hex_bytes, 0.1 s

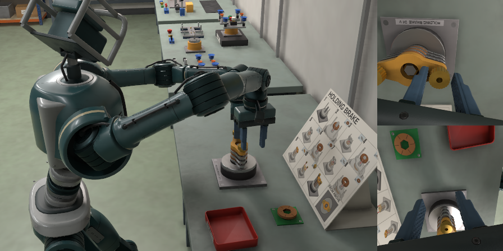R 182 675 1183, 0 100 1, -97 0 -24, 47. L 156 743 1390, 1 100 1, 10 -1 99, 37. Base. Camera 883, -1 46 89, 100 1 0

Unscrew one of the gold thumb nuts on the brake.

80080080080080080091980280480680B7E5A98A9E800800800
